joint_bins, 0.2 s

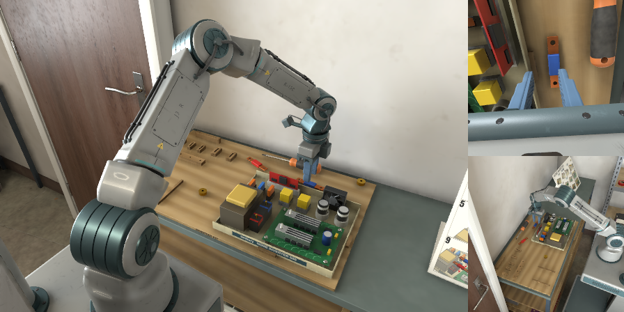R joints -13 52 -38 87 37 53 54, 629 -109 64, 0 -1 -100, 100 0 0, 32. Torso joints 555. Base. Camera -158 -390 702, 67 47 -57, 56 -83 -2

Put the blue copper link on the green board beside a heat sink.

131 135 130 120 130 130 130 75 128 128 128 128
